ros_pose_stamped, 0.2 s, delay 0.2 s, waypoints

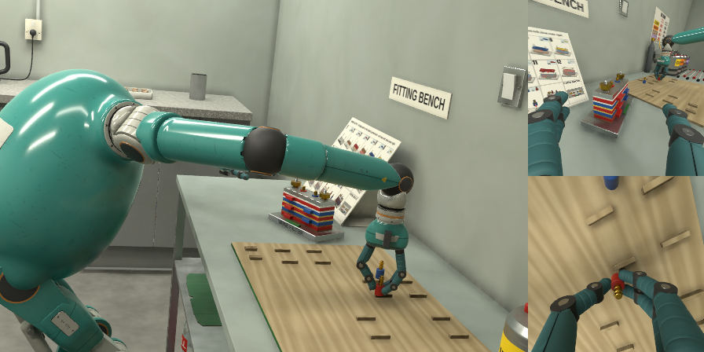R 487 -608 44, 0 0 -100, 72 -70 0, 9, tips 0 -14 145, 12 12 146, -12 14 146. L 556 10 129, 42 -90 -9, -91 -42 0, 126, tips 0 75 145, 12 -74 147, -12 -74 147. Base. Camera -487 -1551 583, 55 80 -24, 84 -54 11
right_pose: {position: {x: 0.4870, y: -0.6082, z: 0.0444}, orientation: {x: 0.921, y: 0.389, z: 0.000, w: 0.001}}
right_gripper: {position: 0.0094}
right_thumb: {thumb_x: 0.0000, thumb_y: -0.0138, thumb_z: 0.1448}
right_index: {index_x: 0.0115, index_y: 0.0118, index_z: 0.1461}
right_middle: {middle_x: -0.0115, middle_y: 0.0136, middle_z: 0.1465}
left_pose: {position: {x: 0.5556, y: 0.0097, z: 0.1290}, orientation: {x: 0.622, y: -0.398, z: 0.569, w: 0.362}}
left_gripper: {position: 0.1261}
left_thumb: {thumb_x: 0.0000, thumb_y: 0.0751, thumb_z: 0.1455}
left_index: {index_x: 0.0115, index_y: -0.0741, index_z: 0.1465}
left_middle: {middle_x: -0.0115, middle_y: -0.0741, middle_z: 0.1465}
base: {forward: 0.0000, left: 0.0000, turn_left: 0.000}

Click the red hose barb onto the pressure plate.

right_pose: {position: {x: 0.4860, y: -0.6080, z: 0.0594}, orientation: {x: 0.923, y: 0.385, z: 0.000, w: 0.000}}
right_gripper: {position: 0.0000}
right_thumb: {thumb_x: 0.0000, thumb_y: -0.0077, thumb_z: 0.1424}
right_index: {index_x: 0.0115, index_y: 0.0077, index_z: 0.1444}
right_middle: {middle_x: -0.0115, middle_y: 0.0076, middle_z: 0.1445}
left_pose: {position: {x: 0.5563, y: 0.0097, z: 0.1289}, orientation: {x: 0.622, y: -0.398, z: 0.569, w: 0.362}}
base: {forward: 0.0001, left: 0.0002, turn_left: 0.000}
